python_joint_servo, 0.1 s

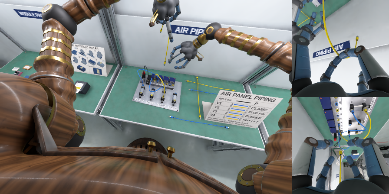R joints 37 91 -96 87 115 -60 -88, 766 -36 344, 0 54 -84, -64 64 41, 70, tips 0 -45 179, 44 0 179, 0 45 179, -45 0 179. L joints 36 96 -73 100 72 -76 -9, 838 59 574, 59 -24 -77, -14 91 -40, 0, tips 0 8 163, 116 0 177, -1 -9 164, -129 0 171. Torso joints 445. Base. Camera 105 17 873, 49 13 -86, 25 -97 0
right.servo_j([0.644, 1.592, -1.675, 1.519, 2.004, -1.046, -1.530])
right.gripper.move(0.070)
right.move_thumb(0.000, -0.045, 0.179)
right.move_index(0.044, 0.000, 0.179)
right.move_middle(0.000, 0.045, 0.179)
right.move_ring(-0.045, 0.000, 0.179)
left.servo_j([0.634, 1.675, -1.281, 1.742, 1.255, -1.319, -0.152])
left.gripper.move(0.000)
left.move_thumb(0.000, 0.008, 0.163)
left.move_index(0.116, 0.000, 0.177)
left.move_middle(-0.001, -0.009, 0.164)
left.move_ring(-0.129, 0.000, 0.171)
torso.move(0.445)
base.move(0.000, 0.000, 0.000)

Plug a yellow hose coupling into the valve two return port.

right.servo_j([0.645, 1.591, -1.674, 1.519, 2.004, -1.045, -1.532])
right.move_thumb(0.000, -0.044, 0.179)
right.move_middle(0.000, 0.044, 0.179)
left.servo_j([0.633, 1.675, -1.280, 1.741, 1.254, -1.319, -0.151])
left.move_thumb(0.000, -0.010, 0.147)
left.move_middle(0.000, 0.019, 0.137)
